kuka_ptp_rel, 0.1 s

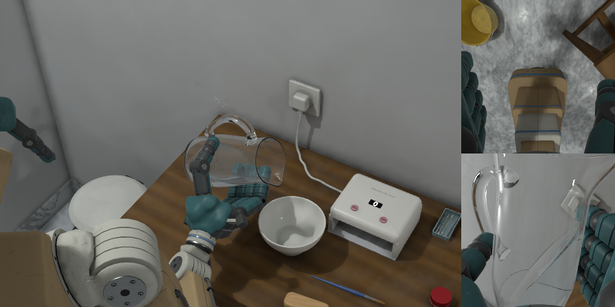R joints -8 15 89 62 43 96, 525 -500 190, 77 -54 33, -9 -62 -78, 104, tips 0 -69 180, 43 61 183, 14 61 183, -14 61 183, -43 61 183. L joints 63 -9 59 4 -117 116, 620 -9 229, -1 0 -100, 0 -100 0, 156, tips 0 97 180, 43 -93 183, 14 -93 183, -14 -93 183, -43 -93 183. Torso joints 497. Camera -649 -286 1388, 70 -13 -70, -22 -98 -4

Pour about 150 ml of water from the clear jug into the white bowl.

R: PTP_REL {A1 -0.07, A2 0.08, A3 0.18, A4 0.72, A5 -0.06, A6 0.09}
R: GRIP(89.4)
